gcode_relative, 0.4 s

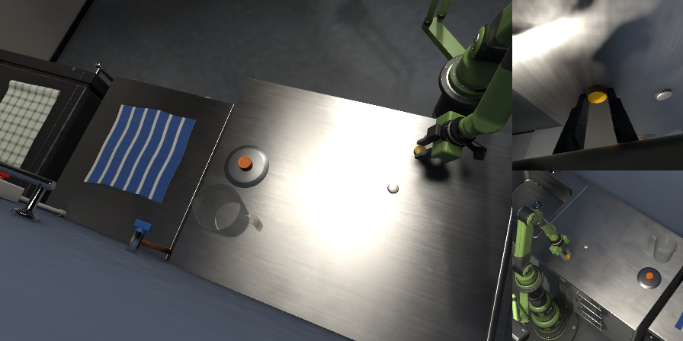R 228 110 8, 31 -26 -92, 64 77 0, 30. Camera 623 371 977, 2 -40 -92, -90 40 -19

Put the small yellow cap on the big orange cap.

G91 G1 X14.6 Y-5.4 Z38.1 A-0.1 B0.0 C0.5 S0.0
